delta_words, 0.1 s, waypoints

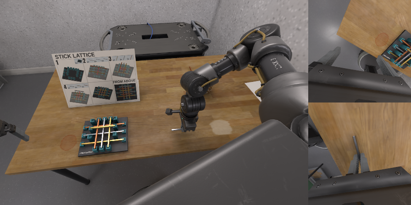R 146 632 329, 0 100 0, -11 0 99, 8. L -531 489 189, 0 100 0, 90 0 44, 110. Base. Head -26 52. Camera 664, 0 79 61, 100 0 0

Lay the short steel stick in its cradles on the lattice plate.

R left 55 up 43 away 5 tipaway 0 close 8 L down 1 near 1 B500500500 E501500
